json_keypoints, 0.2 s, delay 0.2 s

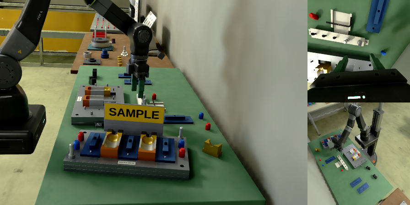R 532 71 966, -1 0 -100, 26 -97 -1, 68. Base. Camera 423 -1146 1412, 13 92 -37, 99 -12 6
{"arm": {"points": [532.6, 70.3, 1086.3, 520.6, 113.2, 966.5, 543.3, 28.3, 966.1]}, "base": [0.0, 0.0, 0.000]}

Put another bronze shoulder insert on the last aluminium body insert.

{"arm": {"points": [604.8, -26.6, 1077.2, 586.9, 13.2, 957.1, 623.1, -66.7, 957.3]}, "base": [-0.1, 0.0, 0.000]}
